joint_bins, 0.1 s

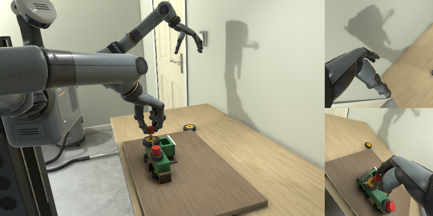R joints 112 102 -103 135 -86 47 -156, 417 -137 134, 0 0 -100, 85 53 0, 16, tips 17 31 123, 25 65 125, 6 62 124, -14 42 57. L joints 78 76 -36 73 -101 90 -167, 626 324 330, 0 0 -100, -100 0 0, 96, tips 17 13 122, 29 -106 123, 6 -107 125, -18 -107 121. Torso joints 539. Camera 427 -826 428, 5 95 -32, 100 -7 -5

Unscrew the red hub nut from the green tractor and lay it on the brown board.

137 119 127 130 122 134 150 3 128 128 128 128 128 128 128 128 128 128 128 128 127 128 128 128 128 128 128 255 128 128 128 128 128 128 128 128 128 128 128 128 128
